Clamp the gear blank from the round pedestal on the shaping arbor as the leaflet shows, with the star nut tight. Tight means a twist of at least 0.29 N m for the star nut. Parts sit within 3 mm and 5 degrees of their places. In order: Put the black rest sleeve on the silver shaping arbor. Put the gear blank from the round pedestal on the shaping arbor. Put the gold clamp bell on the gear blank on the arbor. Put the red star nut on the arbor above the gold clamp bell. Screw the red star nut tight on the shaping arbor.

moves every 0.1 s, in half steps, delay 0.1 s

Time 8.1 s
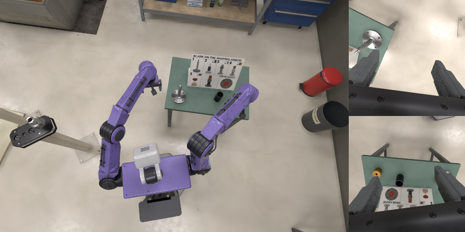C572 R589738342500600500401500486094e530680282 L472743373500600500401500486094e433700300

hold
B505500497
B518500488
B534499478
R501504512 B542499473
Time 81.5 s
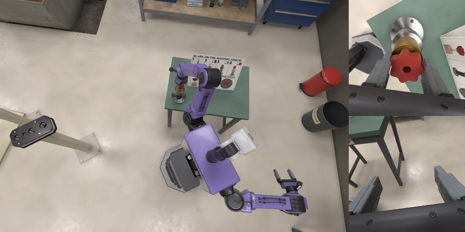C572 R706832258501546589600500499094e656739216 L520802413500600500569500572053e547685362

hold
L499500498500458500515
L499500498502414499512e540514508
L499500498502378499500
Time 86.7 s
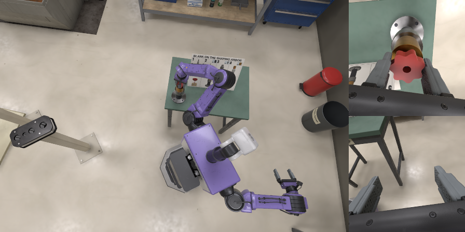C572 R706832258501546589600500499094e656739216 L520802413500600500417500555053e566695367

L499500498501644502500e463476490
L499500498501644502500
L497500500501644502500
L497500500500644500500e447472489
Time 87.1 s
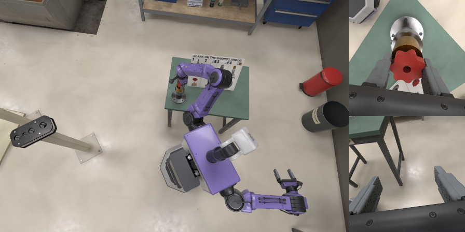C572 R706832258501546589600500499094e656739216 L520802413500600500480500598053e559691365

L497500500500644500500
L497500500500644500500e442476488
L497500500500638500500
L497500500500602500500
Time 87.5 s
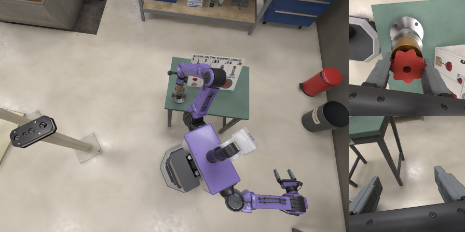C572 R706832258501546589600500499094e656739216 L520802413499600500555500584053e551687364

hold
hold
hold
hold
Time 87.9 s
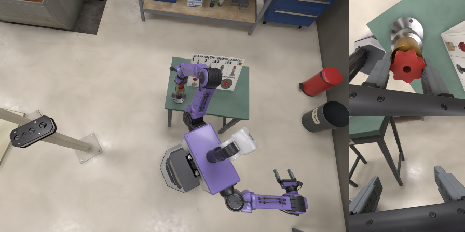C572 R706832258501546589600500499094e656739216 L520802413499600500574500567053e547685363

hold
L497500500500456500514e524508505
L497500500502414499512
L498500501502376499500e558522512
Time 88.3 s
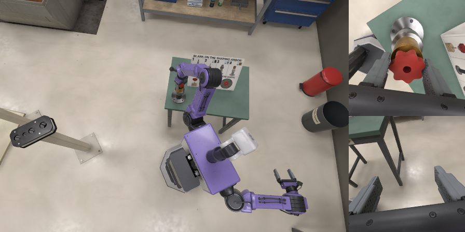C572 R706832258501546589600500499094e656739216 L520802413499600500562500578065e549686363

L501500502502364499500
L503500500502358499500e563528511
L500498500502358499500
L500498500502358499500e554530510
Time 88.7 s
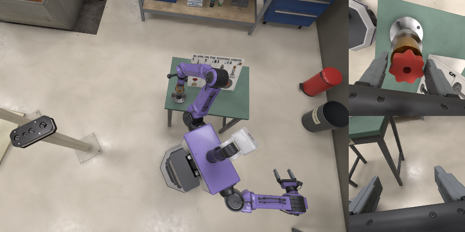C572 R706832258501546589600500499094e656739216 L520802413499600501491499600065e559690365

L500500500500358497500
L500500500500358497500e547530510
L500500500502358499500
L500500500500358500500
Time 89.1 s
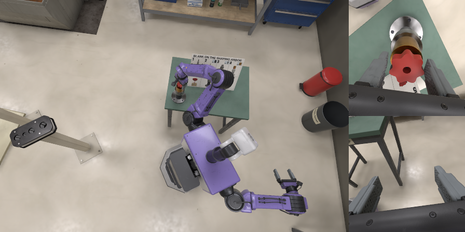C572 R706832258501546589600500499094e656739216 L520802413500600501424499565065e566694366

L500500500500358500500e536528508
L498500501502358499500
L498500501502358499500e530528508
L500500500502358499500
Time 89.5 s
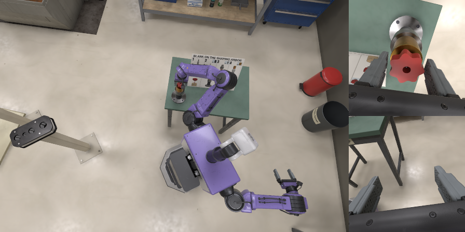C572 R706832258501546589600500499094e656739216 L520802413499600501400499493065e571699367

L500500500502356499500e525526507
L500500500502356499500
L499500498502356499500e520522507
L499500498500358497500
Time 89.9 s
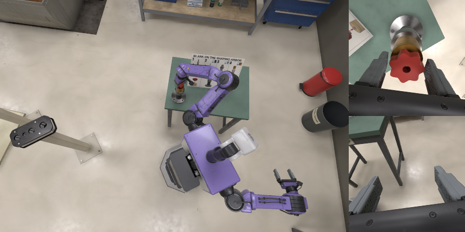C572 R706832258501546589600500499094e656739216 L520802413499600501434500425065e575702368

L499500498502358499500e516520505
L500500500502358499500
L500500500500358500500e515518504
L500500500502358499500
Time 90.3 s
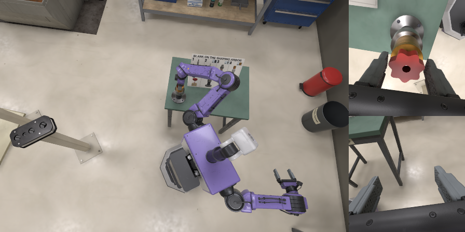C572 R706832258501546589600500499094e656739216 L520802413499600500505500400065e578705369

L500500500502358499500e511516505
L500500500502356499500
L500500500502356499500e510514503
L500500500500356500500
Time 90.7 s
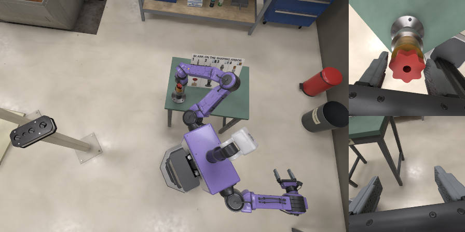C572 R706832258501546589600500499094e656739216 L520802413499600500574501433065e579707369

L500500500500364500500e507512502
L500500500500402500500
L500500500500444500500
hold
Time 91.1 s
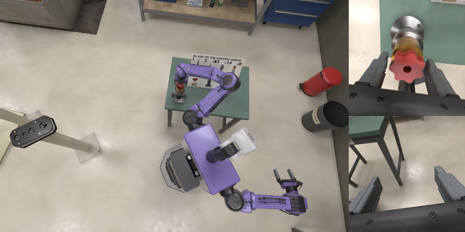C572 R706832258501546589600500499094e656739216 L520802413499600500599501486065e580708369

L500500500500492500500
hold
hold
hold
L500500500500500500460
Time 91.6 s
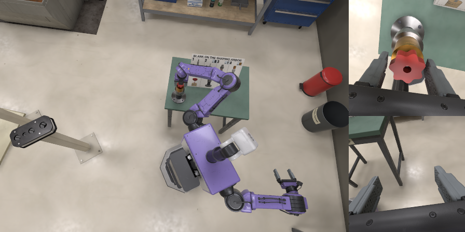C572 R706832258501546589600500499094e656739216 L520802413499600500599501490065e580708369

L500498500500500500460
L500498500500500500460
L498498501500500500490
L498498501500508500490
L500498500500544500490e498498501
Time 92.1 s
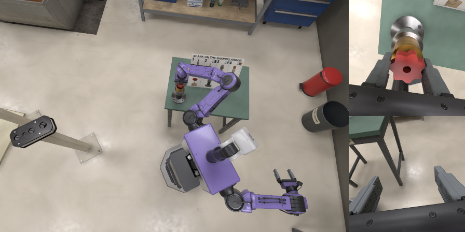C572 R706832258501546589600500499094e656739216 L520802413499600500599500490053e580708369

L500500500500586500500
L500500500500620500500e494492499
L500500500499636498500
L500500500499642498500e492492499
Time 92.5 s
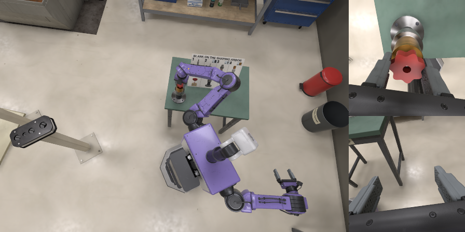C572 R706832258501546589600500499094e656739216 L520802413499600500585500448053e579707369

L500500500499644498500
L500500500499644498500e490490500
L500500500499644498500
L500500500497644500500e487488499
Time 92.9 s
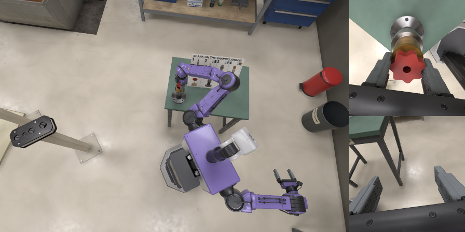C572 R706832258501546589600500499094e656739216 L520802413499600500524500403053e577705369

L500500500497644500500
L499500498497644500500e486486498
L500500497497644500500
L500500497496644501500e484486499
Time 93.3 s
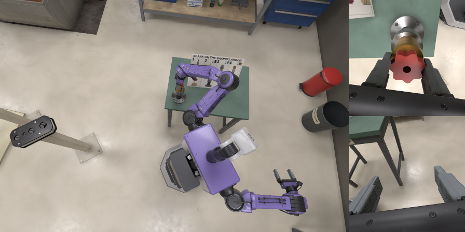C572 R706832258501546589600500499094e656739216 L520802413500600501449500414053e575702368

L500500497496644501500
L500500497496644501500e483484497
L499500498497644502500
L499500498498646501500e480482497
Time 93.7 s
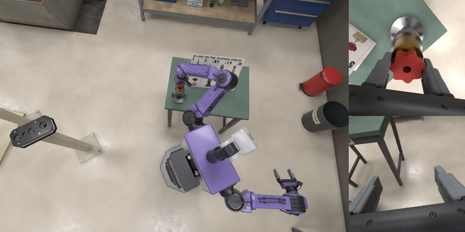C572 R706832258501546589600500499094e656739216 L520802414500600500403500475053e571699368

L499500498498646501500
L499500498498644501500
L499500498498644501500e471478491
L499500498498644501500
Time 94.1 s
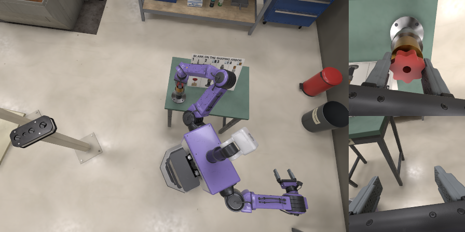C572 R706832258501546589600500499094e656739216 L520802413500600500414500551053e566695367

L499500498498642501500
L499500498498630501500e464476492
L499500498500614500500
L499498498500594500500
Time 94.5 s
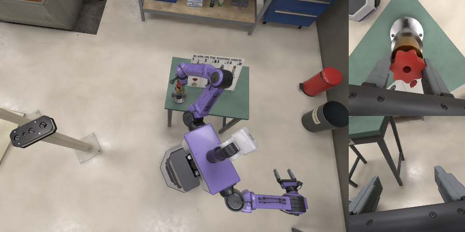C572 R706832258501546589600500499094e656739216 L520803413499600500472500596053e561691366

L499498498499576498500e475486496
L499498498499562498500
L499498498499550498500
L499498498499540498500
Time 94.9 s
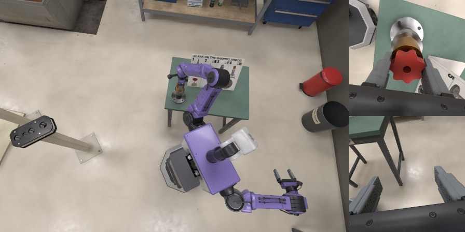C572 R706832258501546589600500499094e656739216 L520803413499600500514500599053e557689365

L497498500500532500500
L497498500500524500500
L499498498500516500500
hold
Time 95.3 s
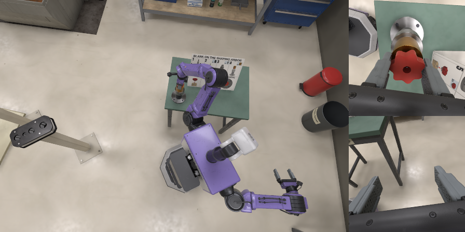C572 R706832258501546589600500499094e656739216 L520803413499600500529500596053e555689365

hold
hold
L502498499500504500540
L502498499500504500540
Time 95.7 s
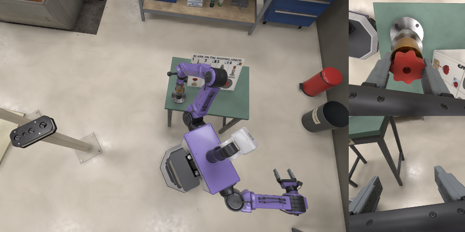C572 R706832258501546589600500499094e656739216 L520803413499600500531500595058e555688365

L500500500500502500520
hold
L498498501
L500482500
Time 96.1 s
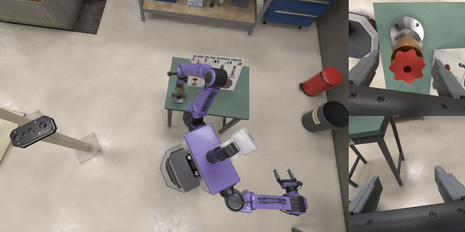C572 R706832258501546589600500499094e656739216 L520802413499600500532500595094e555688365

L500458500
L500430500e518486454
L499408498e522484442
L500402500e521484440
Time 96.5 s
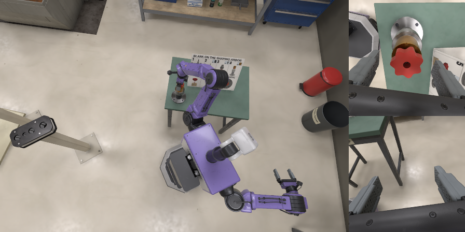C572 R706832258501546589600500499094e656739216 L520796413499600500532500595094e557686359

L500408500e515486447
L500426500
L499446498
L500466500
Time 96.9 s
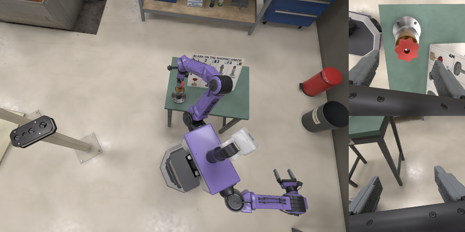C572 R706832258501546589600500499094e656739216 L520782413499600500532500595094e559684351

hold
L500494500
hold
hold
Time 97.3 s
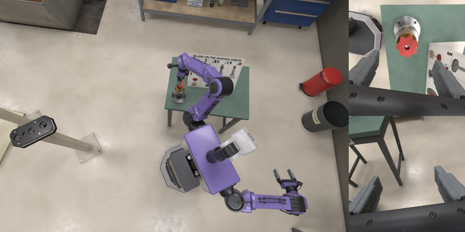C572 R706832258501546589600500499094e656739216 L520779413499600500532500595094e559684350

hold
hold
hold
hold
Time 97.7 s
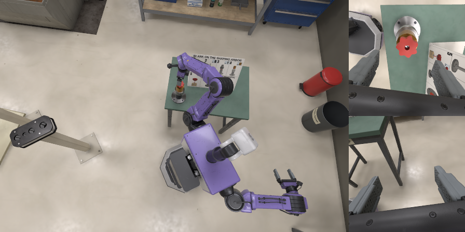C572 R706832258501546589600500499094e656739216 L520779413499600500532500595094e559684350

hold
hold
hold
hold
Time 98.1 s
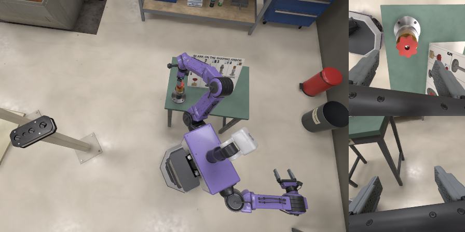C572 R706832258501546589600500499094e656739216 L520779413499600500532500595094e559684350

done
